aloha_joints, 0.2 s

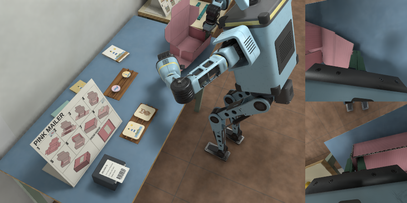R joints 115 40 -108 128 -103 73 -91, 366 -134 840, 1 6 -100, -1 100 6, 9. L joints 74 77 -67 124 -88 61 -140, 373 283 832, 0 -44 -90, -1 90 -44, 0. Torso joints 412. Base. Camera -253 1346 2041, 38 -52 -77, -81 -59 0
[1.285, 1.348, -1.172, 2.158, -1.533, 1.071, -2.441, 0.00, 2.006, 0.694, -1.884, 2.235, -1.796, 1.269, -1.583, 0.08, 0.412, 0.000, 0.000, 0.000]

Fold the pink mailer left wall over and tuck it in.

[1.329, 1.316, -1.163, 2.202, -1.605, 1.166, -2.328, 0.05, 2.005, 0.667, -1.890, 2.219, -1.793, 1.287, -1.572, 0.04, 0.412, 0.000, 0.000, -0.001]
